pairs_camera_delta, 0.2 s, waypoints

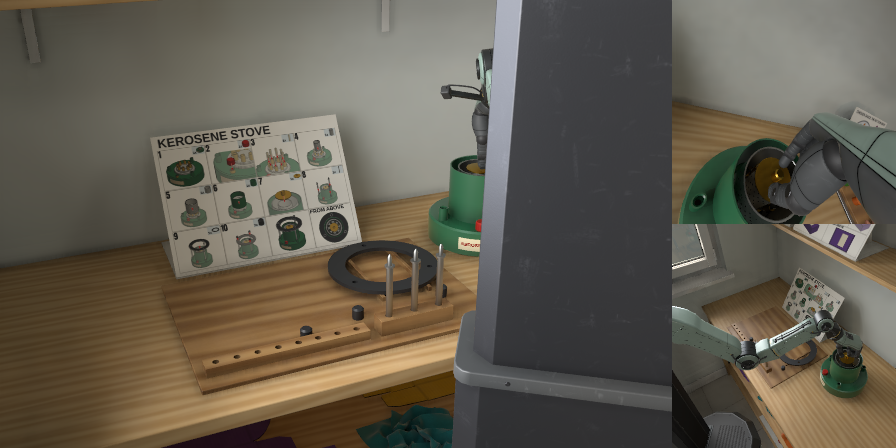R 324 -148 1615, 2 90 43, 23 -43 87, 15, tips 20 31 148, 21 78 150, 8 52 86, -14 48 78. Base. Camera 721, -2 -91 -41

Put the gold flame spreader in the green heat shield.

position x=-6 y=-10 z=-23 rotation rx=-0.4 ry=-0.5 rz=-1.3 grip=-1 thumb thumb_x=+0 thumb_y=+1 thumb_z=+0 index index_x=+0 index_y=+1 index_z=+0 middle middle_x=+0 middle_y=+1 middle_z=+2 ring ring_x=+0 ring_y=+0 ring_z=+1 | base forward=+0 left=+0 turn_left=+0.0
